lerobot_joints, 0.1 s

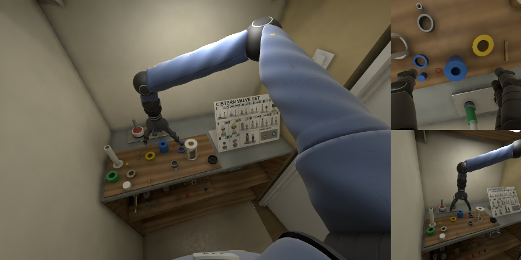R joints 101 13 -111 102 -71 2 102, 718 60 916, 6 -2 -100, 23 97 0, 152, tips 0 -93 176, 15 91 178, -15 90 178. Torso joints 721. Camera 138 -19 1540, 70 -14 -70, -19 -98 0
{"j1.pos": 100.9, "j2.pos": 13.3, "j3.pos": -111.0, "j4.pos": 102.2, "j5.pos": -70.7, "j6.pos": 2.5, "j7.pos": 101.5, "grip.pos": 100, "thumb_x.pos": 0.0, "thumb_y.pos": -92.5, "thumb_z.pos": 176.5, "index_x.pos": 15.2, "index_y.pos": 90.9, "index_z.pos": 178.0, "middle_x.pos": -15.2, "middle_y.pos": 90.4, "middle_z.pos": 178.0, "t1.pos": 721.4}

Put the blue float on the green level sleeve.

{"j1.pos": 100.6, "j2.pos": 13.3, "j3.pos": -111.1, "j4.pos": 102.3, "j5.pos": -70.6, "j6.pos": 2.2, "j7.pos": 101.6, "grip.pos": 97, "thumb_x.pos": 0.0, "thumb_y.pos": -83.5, "thumb_z.pos": 176.5, "index_x.pos": 15.2, "index_y.pos": 82.8, "index_z.pos": 178.0, "middle_x.pos": -15.2, "middle_y.pos": 81.9, "middle_z.pos": 178.0, "t1.pos": 721.3}
